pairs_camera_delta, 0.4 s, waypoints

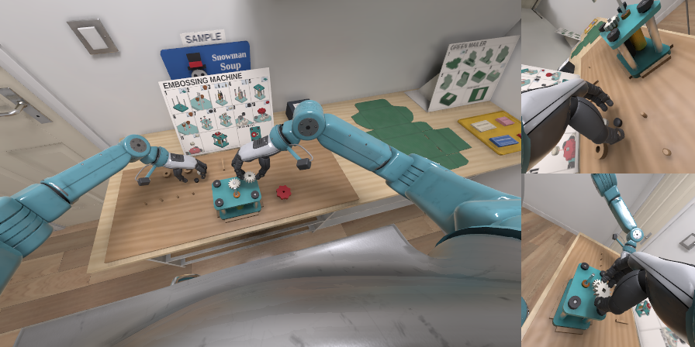R -31 4 506, -15 63 76, -99 -14 -7, 30, tips 15 24 124, 24 69 125, 6 69 125. L -257 15 669, 1 54 84, -93 31 -19, 49, tips 15 -14 124, 24 -79 126, 6 -79 125. Base. Camera 622, 0 -53 -85

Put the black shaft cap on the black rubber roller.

R: position x=-41 y=+23 z=-10 rotation rx=-0.5 ry=-1.7 rz=-0.8 grip=-15 thumb thumb_x=+1 thumb_y=+12 thumb_z=-3 index index_x=-2 index_y=-8 index_z=-1 middle middle_x=+0 middle_y=-6 middle_z=-2 | L: position x=-1 y=+0 z=+1 rotation rx=+0.3 ry=-0.3 rz=+0.3 grip=+1 thumb thumb_x=+0 thumb_y=+1 thumb_z=+0 index index_x=+0 index_y=+0 index_z=+0 middle middle_x=+0 middle_y=+0 middle_z=+0 | base forward=+0 left=+0 turn_left=+0.0
